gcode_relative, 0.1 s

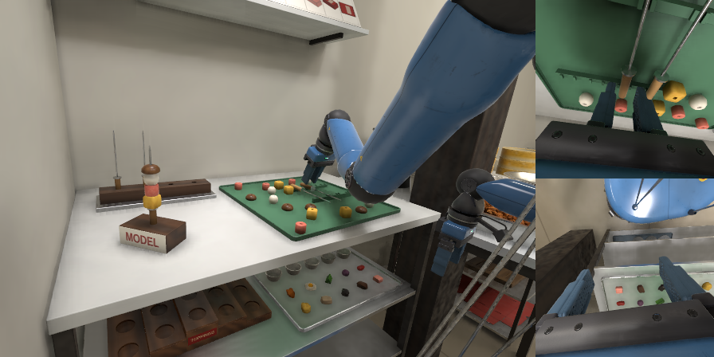R 192 -224 756, 7 0 -100, 0 100 0, 94. L 616 -130 892, 42 -4 -90, 9 100 0, 28. Camera -2 560 1129, 75 -61 -26, -62 -78 6

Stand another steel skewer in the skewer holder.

T2 G91 G1 X0.8 Y0.2 Z-7.0
